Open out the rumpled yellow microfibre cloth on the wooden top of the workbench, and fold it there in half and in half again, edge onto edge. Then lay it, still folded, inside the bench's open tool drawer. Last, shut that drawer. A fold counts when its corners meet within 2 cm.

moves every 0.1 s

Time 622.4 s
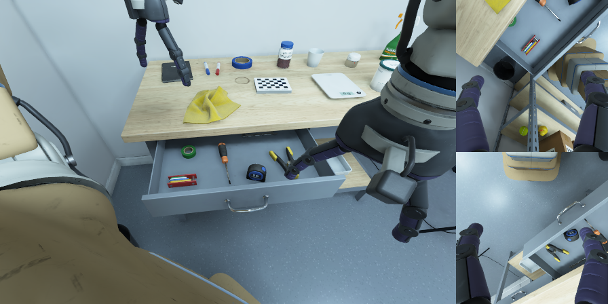C547 R539561283500600500422500562126t500426646i500574647e568485234 L464549358500600500578500438126t500575646i500426647e429481314

R500499498 L500499498t500499500i500501500
L501501501t500495500i500505500
L503504505
L503504505t500495500i500505500
L501501502t500496500i500504500
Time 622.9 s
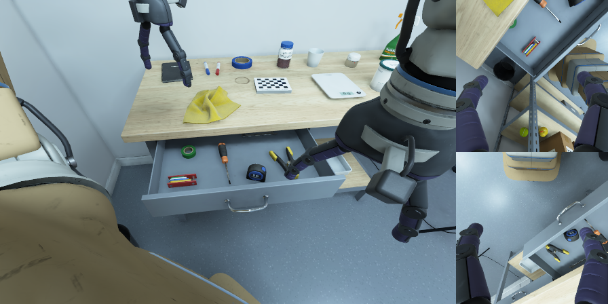C547 R539561283500600500422500562126t500426646i500574647e568485234 L465551360500600500578500438119t500568646i500432647e430482315

Li500505500
Lt500497500i500504500
Lt500497500i500504500
Lt500497500i500504500
L501498498t500497500i500504500
L501497497t500497500i500504500
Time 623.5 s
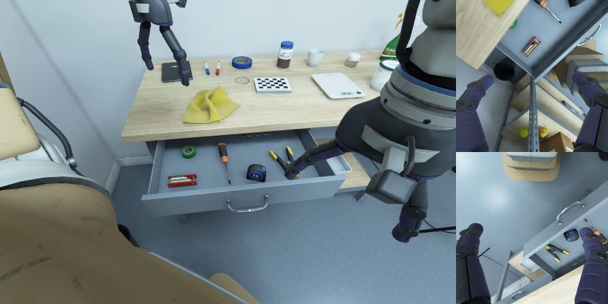C547 R539561283500600500422500562126t500426646i500574647e568485234 L465551360500600500578500438105t500562646i500440647e430482315

Lt500497500i500504500
Lt500497500i500504500
Lt500497500i500504500
L500498498t500497500i500504500
Lt500499500i500504500
Lt500503500i500504500
Li500504500
Li500505500
Li500505500
